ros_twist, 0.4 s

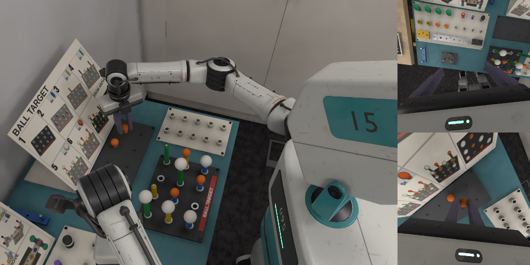R 540 -478 923, 1 -1 -100, -88 -48 -1, 25. L 470 59 1216, 0 0 -100, 0 -100 0, 128. Camera 374 313 1949, -7 -60 -80, -100 4 6

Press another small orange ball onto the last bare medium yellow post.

right_twist: {linear: {x: -0.088, y: 0.191, z: 0.089}, angular: {x: 0.00, y: 0.00, z: 0.00}}
right_gripper: {position: 0.000}
left_twist: {linear: {x: 0.000, y: 0.000, z: 0.000}, angular: {x: 0.00, y: 0.00, z: 0.00}}
left_gripper: {position: 0.128}
